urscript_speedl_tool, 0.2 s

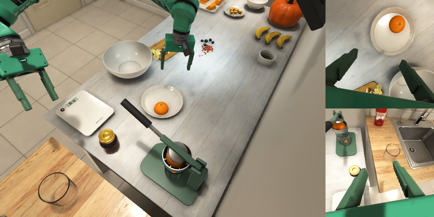R -316 432 318, 40 67 -63, -55 -37 -75, 60. L 66 591 641, -6 100 -7, -100 -7 -5, 104. Base. Camera 1564, 2 82 58, 100 -2 0

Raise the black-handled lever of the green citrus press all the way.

speedl(in_tool([0.000, 0.000, 0.000, 0.00, 0.00, 0.00]), a=5) # right
rq_move(107) # right
speedl(in_tool([0.000, 0.000, 0.000, 0.00, 0.00, 0.00]), a=5) # left
rq_move(0) # left
set_base([0.000, 0.003, 0.01])
